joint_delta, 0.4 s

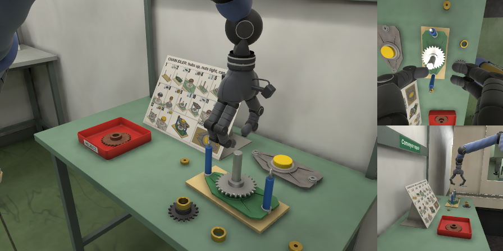R joints 42 139 -61 124 -65 24 -48, 195 -785 203, 0 0 -100, -73 68 0, 47, tips 0 -35 159, 15 34 160, -15 34 160. Torso joints 588. Base. Camera -477 -731 562, 90 8 -44, 9 -100 0

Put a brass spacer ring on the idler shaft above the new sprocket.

R554564409550520475452499t500500500i500500500m500501500
